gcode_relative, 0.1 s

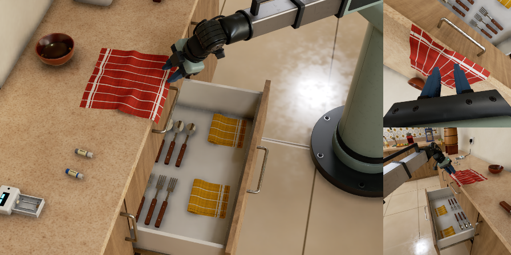R 895 -86 503, 35 -43 -83, 11 90 -42, 30. Camera 1451 991 1770, -31 -54 -78, -86 51 -1

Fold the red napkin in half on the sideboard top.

G91 G1 X-3.5 Y3.7 Z-4.9 A-2.4 B-0.8 C3.0 S30.1
